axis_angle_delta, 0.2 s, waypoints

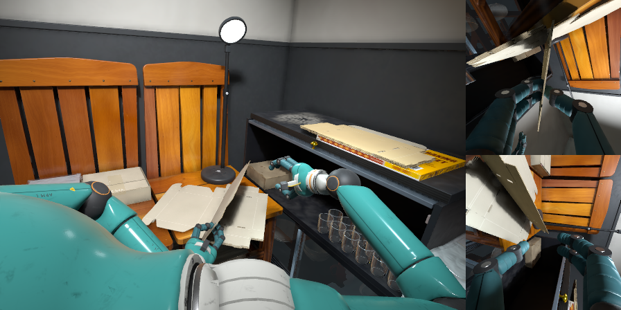R 683 -277 279, 73 58 -35, 23 27 93, 44, tips 0 -32 145, 12 30 147, -12 30 147. L 615 -96 111, 100 -7 1, 6 90 42, 0, tips 0 6 145, 12 -6 146, -12 -7 146. Base. Camera -41 -242 626, 92 13 -37, 17 -98 5

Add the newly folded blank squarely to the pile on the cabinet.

right position: 0.0 0.0 0.0; rotation: -0.35 0.80 -0.49 0.1; gripper: 4.5; thumb: 0.0 0.0 0.0; index: 0.0 0.0 0.0; middle: 0.0 0.0 0.0
left position: 0.1 2.2 0.6; rotation: -1.00 0.08 0.04 14.0; gripper: 0.0; thumb: 0.0 -2.1 -1.3; index: 0.0 1.6 -0.9; middle: 0.0 1.8 -0.9
